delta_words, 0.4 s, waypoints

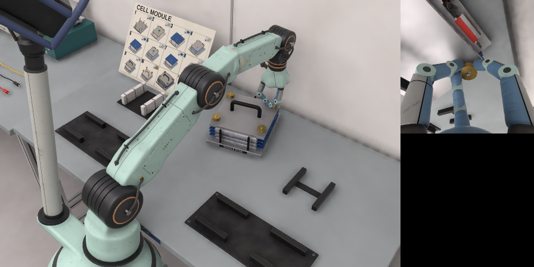R 234 898 1171, -1 100 0, 99 1 -12, 19, tips 0 -16 145, 15 11 146, -11 -14 136. Base. Camera 991, -2 66 75, 100 2 0

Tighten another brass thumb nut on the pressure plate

R right 4 near 4 tipaway 0 open 20t500487501i510504500m485521508 B500500500
